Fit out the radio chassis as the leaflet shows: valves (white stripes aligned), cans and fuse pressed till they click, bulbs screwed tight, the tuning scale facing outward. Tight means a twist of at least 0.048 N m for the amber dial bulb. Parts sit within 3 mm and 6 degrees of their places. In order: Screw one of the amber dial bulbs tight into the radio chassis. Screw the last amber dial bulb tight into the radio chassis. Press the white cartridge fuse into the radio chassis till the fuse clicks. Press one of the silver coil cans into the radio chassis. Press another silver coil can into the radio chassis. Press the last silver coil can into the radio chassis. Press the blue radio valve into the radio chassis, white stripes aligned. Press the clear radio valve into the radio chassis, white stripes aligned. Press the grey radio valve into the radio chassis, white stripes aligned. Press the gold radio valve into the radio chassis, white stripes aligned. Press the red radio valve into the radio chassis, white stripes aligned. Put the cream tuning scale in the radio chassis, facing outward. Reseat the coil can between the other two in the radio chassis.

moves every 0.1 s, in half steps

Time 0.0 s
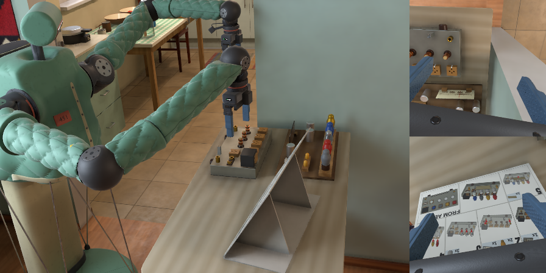C526 R512662597500600500547500588110e416648525 L516659758500600500547500588110e421611842

R496496500 L496496500
R496496500 B501497495
B505489483
R497498494 B509479468
B513470454
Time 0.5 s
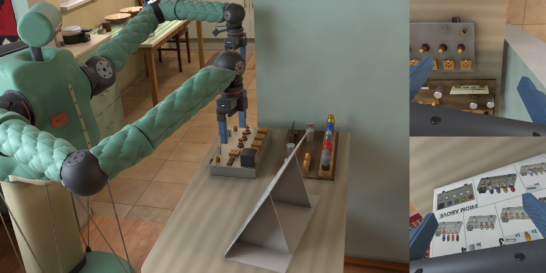C526 R505661579500600499553501585110e408648515 L520659739500600499553501585110e429612832

B516462442
B517457433
B518453428
B518454429
B517458435
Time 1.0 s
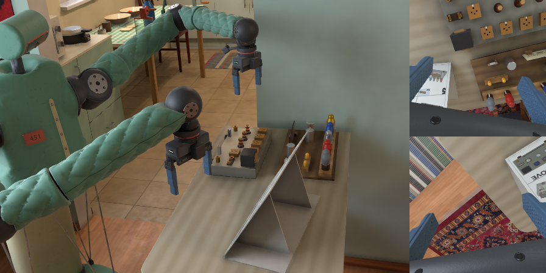C526 R472662514500600500572500570110e364648478 L525659666500600500572500570110e458611782

L499500508 B515463443
B512472457
B508483472
hold
hold
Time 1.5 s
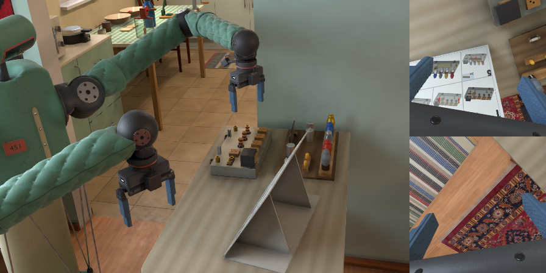C526 R453662489500600500579500561110e337647462 L522659634500600500579500562110e469611750

hold
hold
hold
hold
hold
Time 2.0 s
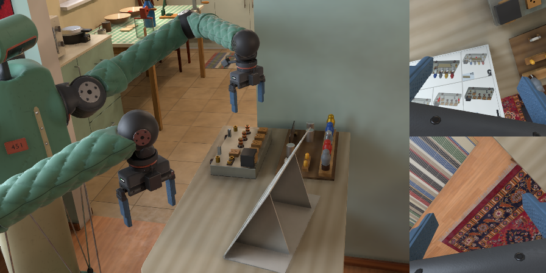C526 R453662489500600500579500561110e336648462 L522659634500600500579500562110e470611749

hold
hold
hold
L505506507500496500500
L516518514500492500500
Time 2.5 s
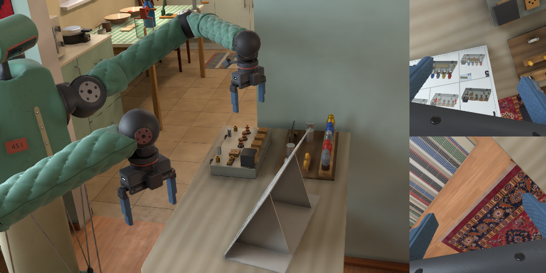C526 R453662490500600500579500561110e337647462 L523661636499600500577501563110e469611750

L537536527500482500500
L554554537500472500478
L567568547500462498500
L574574551500452498460
L576576552500444498460
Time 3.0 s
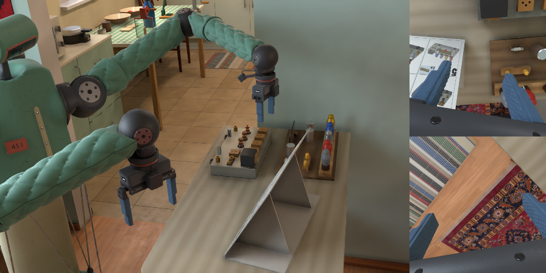C526 R453662490500600500579500561110e337647462 L540677646499600500553501585056e468610751

L576574552500442498460
L578578552500438498478
L578576552500438498500
L576576552500438498500
L574576551500440498500
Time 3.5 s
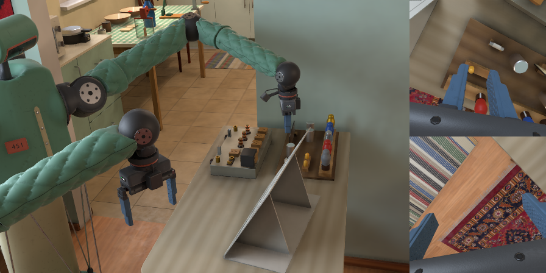C526 R453662490500600500579500561110e336648462 L561699660500600499500501600026e472614748

L576576552500444498500
L575576549500450498500
L567578545502458500500
L554574537502466500500
L533556524500480498500
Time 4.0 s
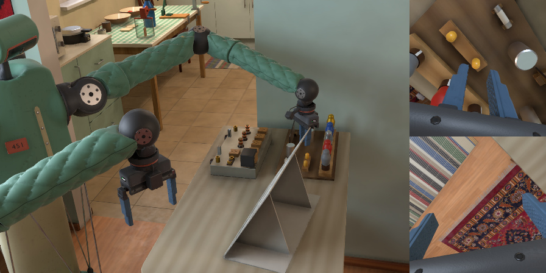C526 R453662490500600500579500561110e336648462 L579719671499600500462500592026e480627744

L515534512500490496500
L501512504
L498500500
hold
hold
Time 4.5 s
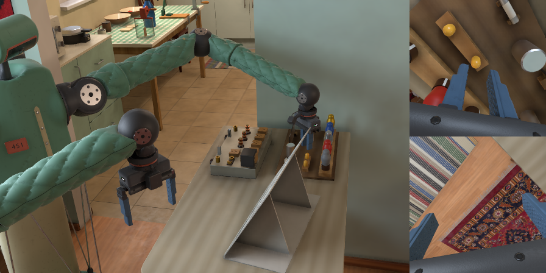C526 R453662489500600500579500561110e336648462 L580723672500600500460500592026e481629743

hold
hold
L496492501
L494490501
hold
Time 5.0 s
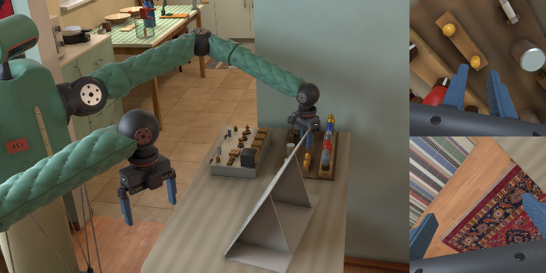C526 R453662490500600500579500561110e336648462 L580722672500600500460500592026e481628743

hold
hold
L498506498
L500518498
L500534498
L500542500
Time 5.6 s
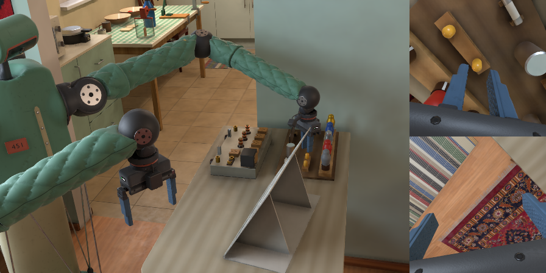C526 R453662489500600500579500561110e336648462 L580726672500600500460500592026e482631742

L496538500
L496526500500500500500
L496510501
L498500502500500500483
L498496502
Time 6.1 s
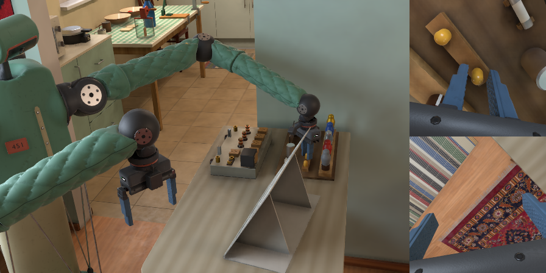C526 R453662490500600500579500561110e336648462 L580733671500600500460500592026e483634742

hold
hold
hold
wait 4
L498484500
L498468500
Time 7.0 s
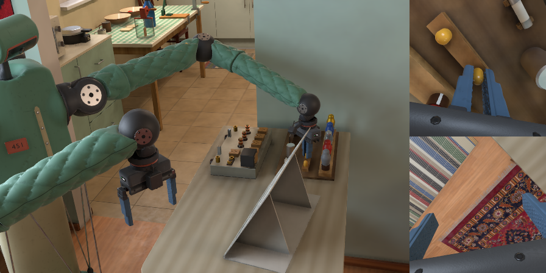C526 R453662490500600500579500561110e336648462 L581732671500600500460500592013e483634742

L498444502
L496428501
L496434500
L496454500
L498478500
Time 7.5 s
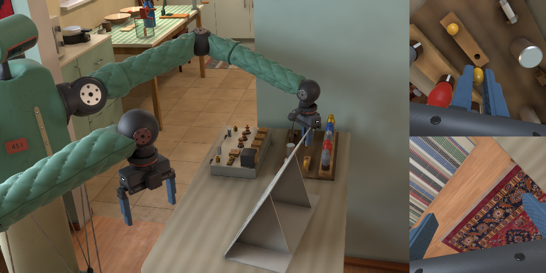C526 R453661489500600500579500561110e336648462 L580719671500600500460500592013e481628743

hold
hold
hold
L488482503500498500500
L477472505500494500500
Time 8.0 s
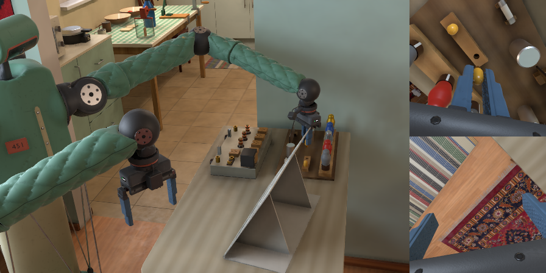C526 R453662490500600500579500561110e336648462 L579717672499600500459500591013e480628743

L448470514498486498500
L417476520500476500500
L392480527500464500500
L380488528500456502500
L376494525498448500500
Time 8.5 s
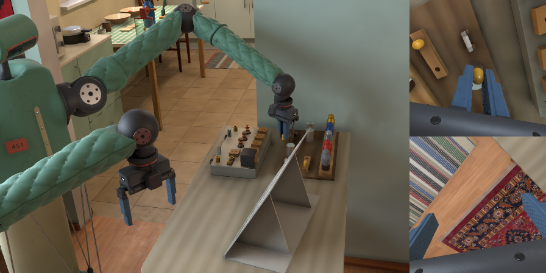C526 R453661489500600500579500561110e336648462 L555713677500600500434500575013e467605749

L375498519498444500500
L374498509500440502500
L369496500500438502500
L372496488500440502500
L374496478500442502500
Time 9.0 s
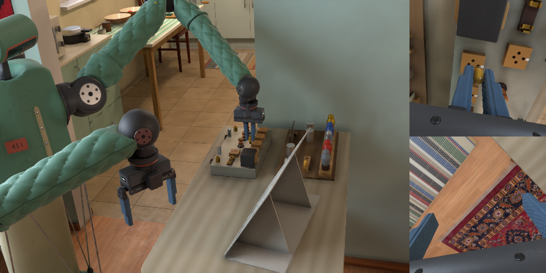C526 R453662490500600500579500561110e337648462 L523713677500600500405500530013e452583751

L375496470500444502500
L377498465500450500500
L387506466500458500500
L405514470498468500500
L436520480498482500500
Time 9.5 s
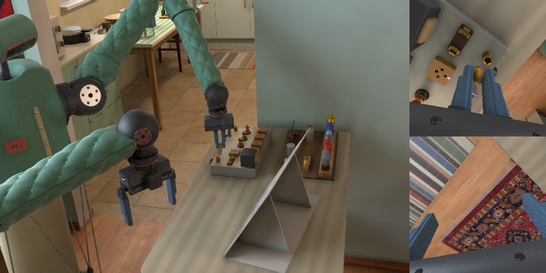C526 R453662489500600500579500561110e337648462 L495716669501600500400501492013e447570744

L467520490500492502500
L486512496
hold
hold
hold
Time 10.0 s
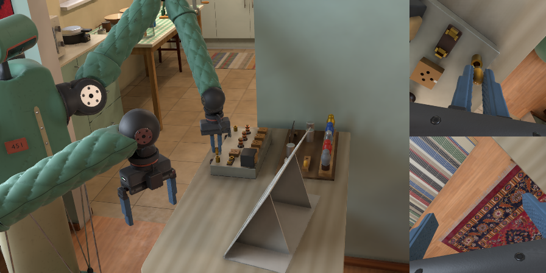C526 R453662490500600500579500561110e337647462 L493718668500600500400500490013e449571743

hold
L498504500500500498500
L500510500
L500512500
L500508500
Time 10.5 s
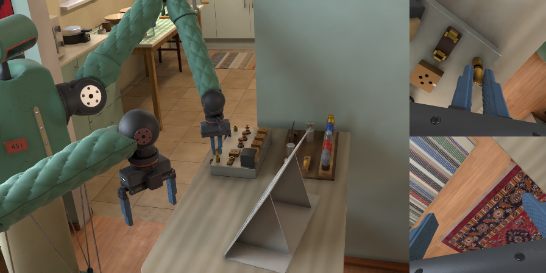C526 R453662489500600500579500561110e337648462 L493721668500600500400500490013e450572743

L498506500
L498502502500508500500
L498500502500546500500
L498498502500586500500
L498498502500608500500
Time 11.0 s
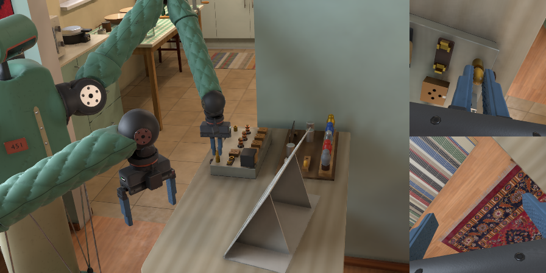C526 R453662489500600500579500561110e337648462 L493722668500600500405500531013e451574744

L498498502500614500500
L498498500500614500500
L498498500500614500500
L498498500498612500500
L498498500498612500500
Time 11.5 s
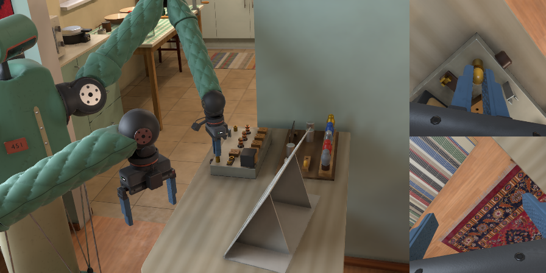C526 R453662490500600500579500561110e337648462 L493722668500600499479500598013e450578748

L498498500500612500500
L498498500500612500500
L498498500500614500500
L498498500498610500500
L498498500498614500500
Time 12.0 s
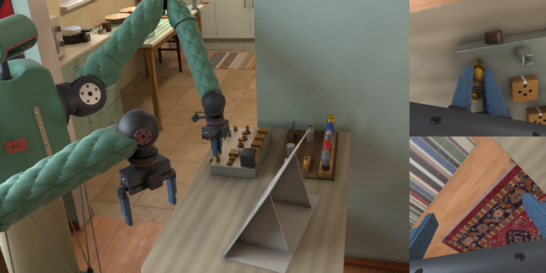C526 R453662490500600500579500561110e337648462 L493722668500600500572501569013e449581751

L498498500500612500500
L498498500500614500500
L496498498500612500500
L496498498500612500500
L496498498500614500500
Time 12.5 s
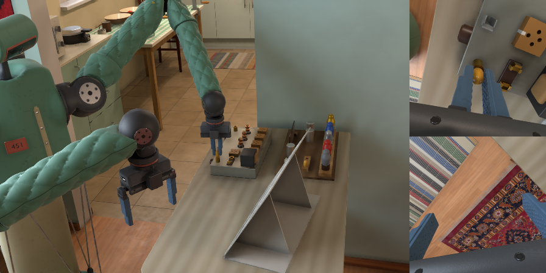C526 R453662490500600500579500561110e337648462 L493722668500600501596500473013e449584753

L496498500498612502500
L496498500500612502500
L496498500500612500500
L496498500500614500500
L496498500500612500500
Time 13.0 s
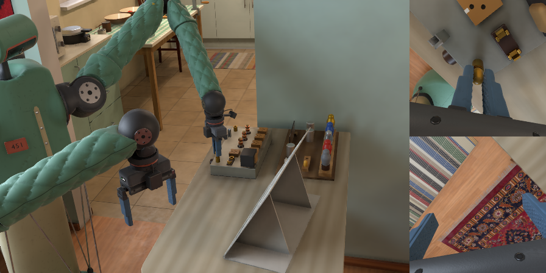C526 R453662489500600500579500561110e337648462 L493722668500600501527501404013e449585755

L496498500500614500500e511524507
L496498500500612500500
L496498500500614500500
L496498500500614500500
L496498500500606500514
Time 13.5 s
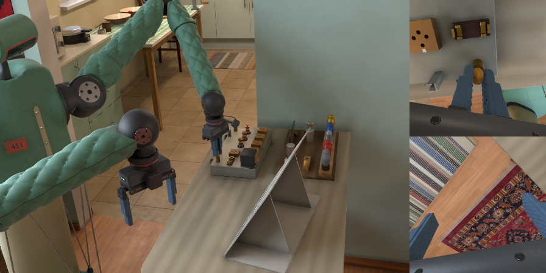C526 R453662490500600500579500561110e337648462 L493722668500600500432501427013e448588756

L496498500500566500508
hold
L498498502
L498498502500492500500
L498496502500454500500
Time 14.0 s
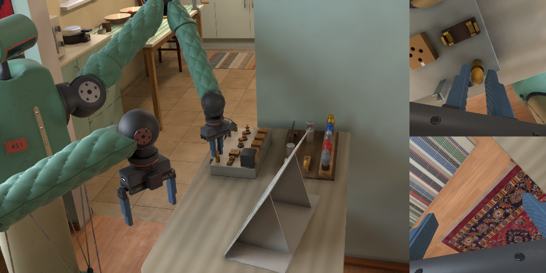C526 R453662489500600500579500561110e337648462 L493722668500600500420500440021e449588757

L498496500500414500500
L498496500500392500500e513510496
L498496500500388500500
L498496502500388500500
L498496502500388500500
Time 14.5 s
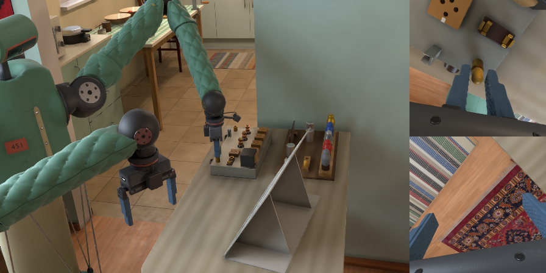C526 R453662490500600500579500561110e337648462 L493722668500600500509500400021e449587756

L496498500500388498500
L496498500500386500500
L498496502500388500500e515508494
L498496502500388500500
L498496500500390500500
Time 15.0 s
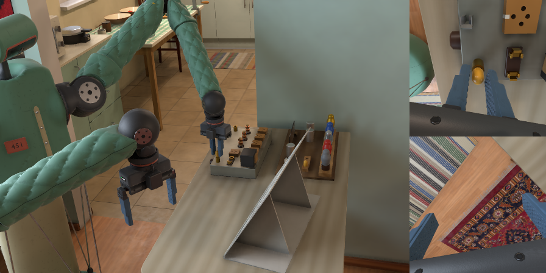C526 R453661490500600500579500561110e337647462 L493722668500600500590500456021e449585754

L498498500500388500500
L498496500500386500500
L496496501500388500500
L496496501500386500500
L498496502500388500500
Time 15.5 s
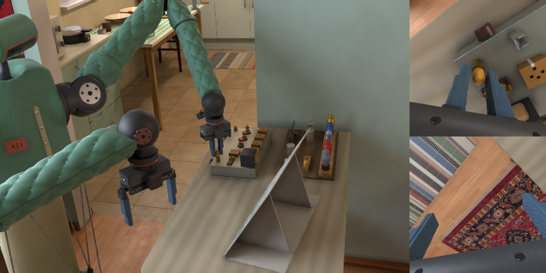C526 R453662489500600500579500561110e337647462 L493722668500600500584500554021e449582752

L498498500500388500500
L498498500500388500500
L498496500500388500500
L498496502500388500500
L498496502500386500500
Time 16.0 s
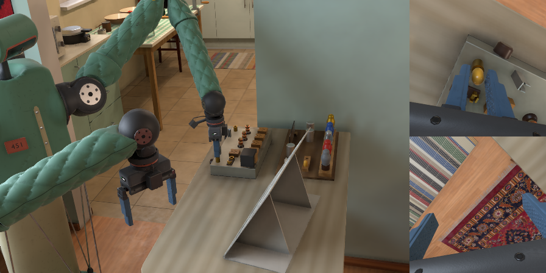C526 R453662489500600500579500561110e337647462 L493722668500600500498500600021e450579749

L498496500500386500500
L498496500500386500500e513502490
L496498501500388500500
L498498502500388500500
L498496500500388498500
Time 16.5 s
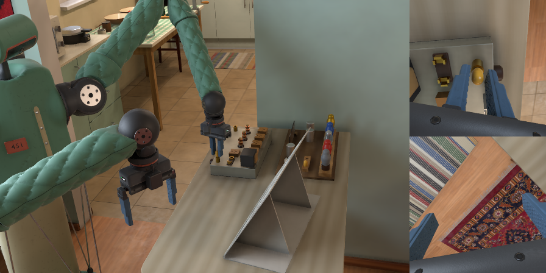C526 R453662490500600500579500561110e337647462 L493722668500600500418500558021e451576746

L498496500500388498500
L496496500500396500500
L496496501500434500500
L498498502500476500500
hold
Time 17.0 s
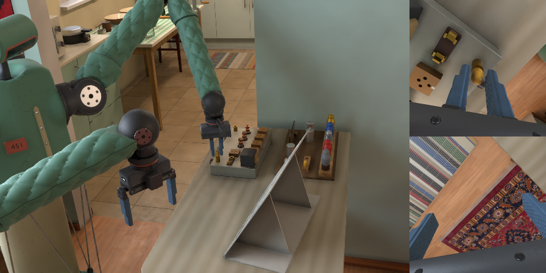C526 R453662489500600500579500561110e337647462 L493722668500600500400500490021e452573743

L498496500500500500488
L498496500
hold
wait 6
L496498500
hold
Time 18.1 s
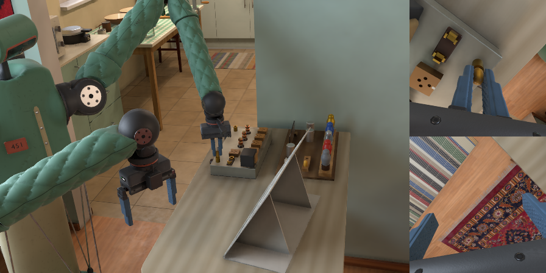C526 R453662490500600500579500561110e337648462 L493722668500600500400500490013e452573743

hold
L496498500500546500500
L496498500500592500500
L496498500498610500500
L496498500498612500500
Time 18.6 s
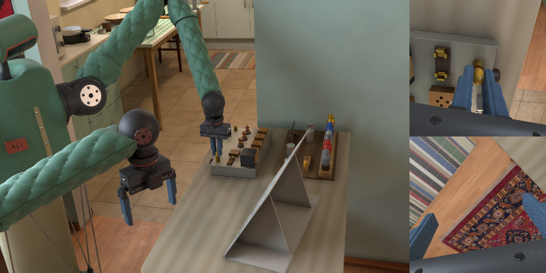C526 R453662490500600500579500561110e337648462 L493722668501600500413501550013e451575745

L496498500500614500500
L496498500500614500500
L498498500500612502500
L498498500500612500500
L498498500500614500500
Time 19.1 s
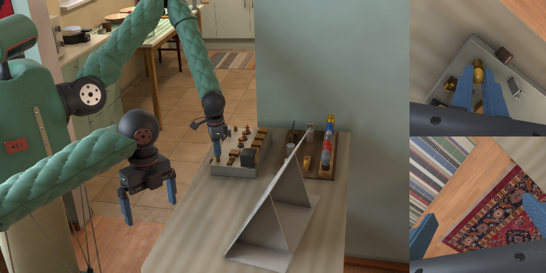C526 R453662490500600500579500561110e337648462 L493722668500600499498501600013e450579749

L498498500500614500500
L496498500500612500500
L496498500500612500500
L496498500500614500500
L496498500500612500500
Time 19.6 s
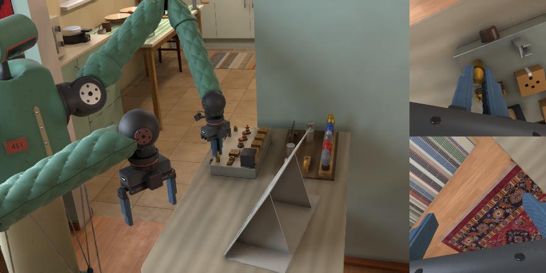C526 R453662490500600500579500561110e337648462 L493722668499600500579500561013e450581751

L496498500500612500500
L496498500500612500500
L496498500500614500500e511528509
L496498500500614500500
L496498500498614500500
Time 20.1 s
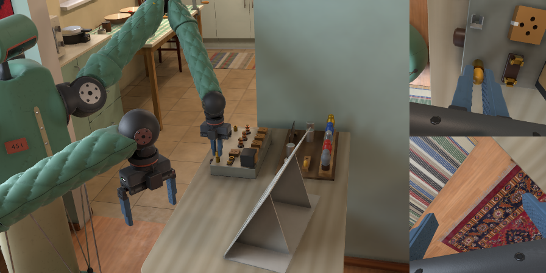C526 R453662490500600500579500561110e337648462 L493722668500600501589500455013e449585754

L496498500498612500500
L496498500500614500500
L496498500500612500500
L496498500500612500500
L496498500500614500500
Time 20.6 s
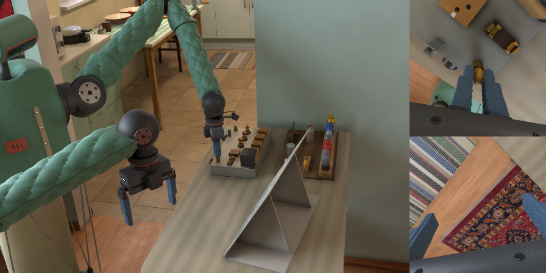C526 R453662489500600500579500561110e337648462 L493722668501600501506501400013e449586755

L496498500500612502500
L496498500500612502500e511522505
L496498500500612500500
L496498500498604500514
L496498500498564500508
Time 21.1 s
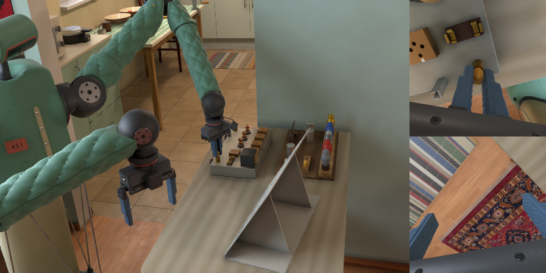C526 R453662490500600500579500561110e337648462 L493723668501600500422501438013e449588756

L496498500500526500500
hold
L498498502500492500500
L498496502500452500500
L498496502500412500500
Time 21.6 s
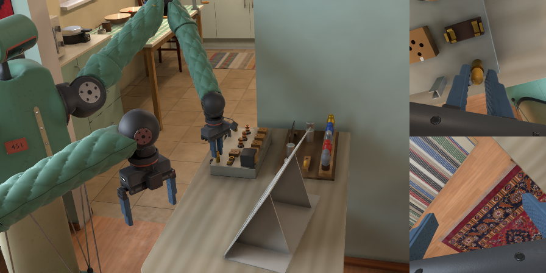C526 R453662490500600500579500561110e337648462 L493723668500600500433501426021e449588756

L498496500500392500500
L498498500500386500500
L498498502500388500500e515510494
L498496502500386500500
L498496502500386500500
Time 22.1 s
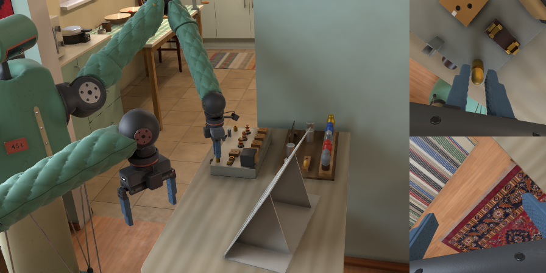C526 R453662490500600500579500561110e337648462 L493723668500600500530500404021e449586755

L496496501500388500500
L496496500500390498500
L498496500500388498500
L498498500500386500500e515510494
L498498500500388500500
